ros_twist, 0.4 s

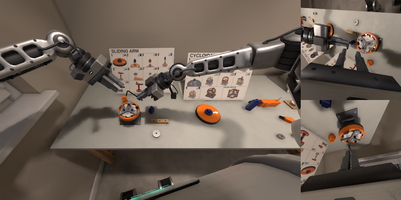R 445 -52 181, 19 71 -67, -97 26 0, 5. L 461 35 248, -16 -59 -79, 20 76 -61, 29. Base. Head -14 49. Camera 116 -19 528, 64 -16 -75, -25 -97 0

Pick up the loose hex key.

right_twist: {linear: {x: -0.013, y: 0.017, z: 0.013}, angular: {x: 0.08, y: -0.02, z: -0.01}}
right_gripper: {position: 0.000}
left_twist: {linear: {x: -0.009, y: -0.017, z: 0.013}, angular: {x: -0.05, y: 0.02, z: -0.01}}
left_gripper: {position: 0.029}
cmd_vel: {linear: {x: 0.000, y: 0.000}, angular: {z: 0.000}}
head: {pan: 0.00, tilt: 0.00}
